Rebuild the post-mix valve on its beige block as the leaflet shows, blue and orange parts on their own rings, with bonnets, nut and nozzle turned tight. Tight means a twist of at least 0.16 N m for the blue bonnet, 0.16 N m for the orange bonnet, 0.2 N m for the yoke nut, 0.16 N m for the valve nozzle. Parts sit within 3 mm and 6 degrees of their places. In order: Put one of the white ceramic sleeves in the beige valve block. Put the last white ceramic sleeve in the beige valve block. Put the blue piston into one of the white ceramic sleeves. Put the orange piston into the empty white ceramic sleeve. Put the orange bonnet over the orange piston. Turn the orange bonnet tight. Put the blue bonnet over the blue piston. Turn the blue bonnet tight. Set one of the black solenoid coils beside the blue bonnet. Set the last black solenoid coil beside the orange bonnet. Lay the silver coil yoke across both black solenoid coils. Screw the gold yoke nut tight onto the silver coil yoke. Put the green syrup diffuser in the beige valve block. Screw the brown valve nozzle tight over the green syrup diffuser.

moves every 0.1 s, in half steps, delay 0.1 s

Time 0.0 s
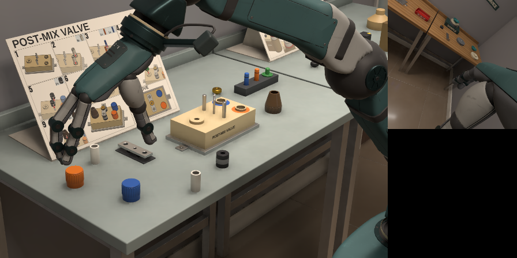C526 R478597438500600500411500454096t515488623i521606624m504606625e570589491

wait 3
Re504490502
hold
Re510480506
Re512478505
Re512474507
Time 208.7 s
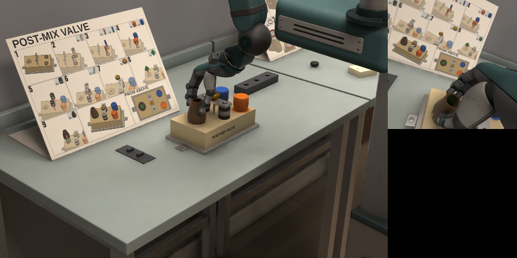C526 R509658612485598490438498578036t515522624i521572625m503573625e527520605

R493500488554402455500
R497502486562402465500m500499500
R499502486567406475500t500505500i500501500m501496500
R503506486569420487500
R505506488560440495500t500499500m500496500
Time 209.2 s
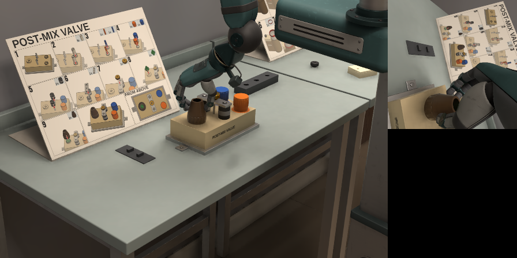C526 R509658611504593537401500513034t515522624i521573625m504570625e523520601

R500502498514486499500t500502500i500498500m500499500
R496498506466534502500t500509498i499494499m500498499
R497494512436570509500t501515497i499491499m501496499
R497494512429588517500t502516496i499492498
R499496512433594527500t502513497m500495499
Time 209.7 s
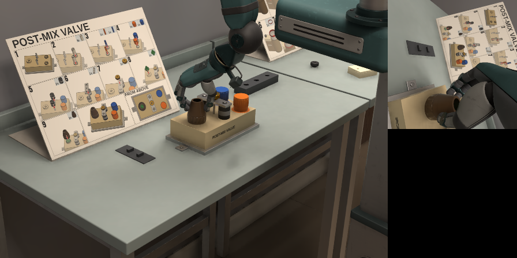C526 R509658611506598518407499536031t514524624i521570625m504570625e524518601

R505498512442596537500t503511498i500494499
R508500510448596549500t503513498i500494499
R512502507455594558500t503511498i500495499m500496499
R514506503465580564500t501504500i500499500m500498500
R514506501475564561500t500498500i500502500m500501500
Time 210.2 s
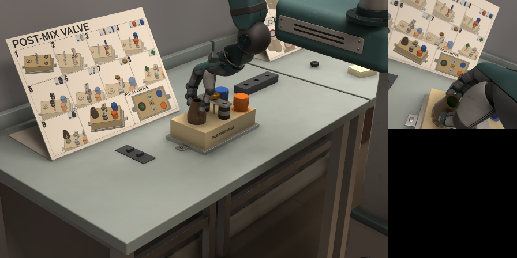C526 R509657612466593485458499591030t514524624i521569625m503570625e527522607

R510506500486538541500t500498500i500503500m500502500
hold
hold
R500500498500500500500i500499500
Rm500499500
R500500500502496496500
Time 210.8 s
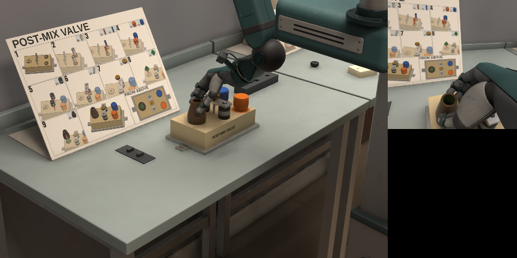C526 R509658612442581488479500598035t514522624i521572625m503573625e526534610

R496500500509478476500m501498500
R490498500518456453500i499499500
R488496497525436443500
R488496495531426442500
R490498492538420450500t499500499m500498499
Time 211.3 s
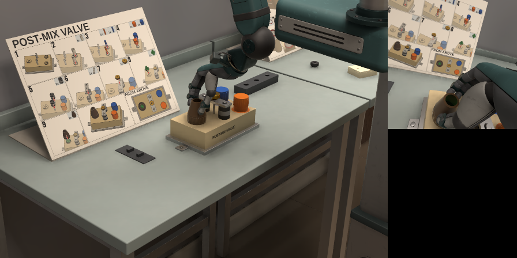C526 R509658612470594486454498589035t514522624i521571625m504572625e527524607

R492500492542418458500
R496500490546416466500m499499500
R497502488551420473500t501500500i501500500
R499504486551428481500t502506500i501496500m500499500
R501504488547440488500t502513498i500492498m501497499
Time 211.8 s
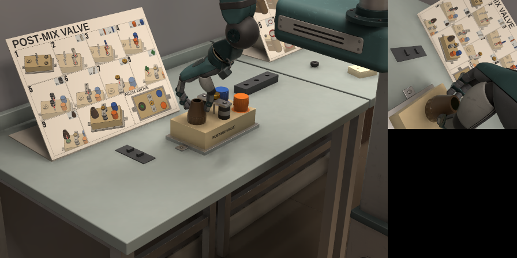C526 R509658611506598519406499535035t514521624i521572625m504571625e524518601

R502502494530466495500t502521495i500486497m501494498
R500502498510490500500t502527491i499481494m500491497
R500502500498502500500t502527491
R498500502492508500500t502528491i499480494m500491497
R498500506476528503500
